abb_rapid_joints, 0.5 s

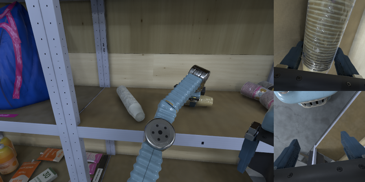R joints -78 26 -34 57 0 115 45, 309 47 145, 0 0 -100, 0 100 0, 94. L joints 16 45 53 29 -79 81 -62, 717 433 44, 55 32 -77, 65 41 64, 70. Torso joints 255. Camera 31 74 368, 58 73 -36, 78 -62 0
T_ROB_R: MoveAbsJ [-78.1,25.7,-33.7,57.4,-0.1,115.2,45.3], vmax, fine, tool0;
T_ROB_R: g_MoveTo 94.0;
T_ROB_L: MoveAbsJ [16.3,44.9,52.8,28.6,-79.0,80.5,-62.4], vmax, fine, tool0;
T_ROB_L: g_MoveTo 69.8;
Set_torso [255.4];

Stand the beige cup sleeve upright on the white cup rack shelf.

T_ROB_L: MoveAbsJ [19.3,40.8,54.4,34.8,-74.4,85.8,-62.4], vmax, fine, tool0;
T_ROB_L: g_MoveTo 67.4;
